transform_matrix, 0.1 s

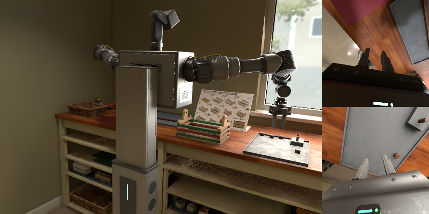R 506 -557 145, 0 1 -100, 61 -79 -1, 40. L 435 459 211, 0 0 -100, 70 -71 0, 33. Base. Camera -1051 -722 515, 83 52 -19, 53 -85 3
right matrix: 0.793 0.609 -0.002 0.506 0.609 -0.793 0.010 -0.557 0.005 -0.010 -1.000 0.145; gripper: 0.040
left matrix: 0.710 0.704 0.002 0.435 0.704 -0.710 0.000 0.459 0.001 0.001 -1.000 0.211; gripper: 0.033
base: 0.000 0.000 0.000

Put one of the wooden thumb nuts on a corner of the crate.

right matrix: 0.749 0.663 0.003 0.508 0.663 -0.749 0.002 -0.613 0.004 0.001 -1.000 0.124
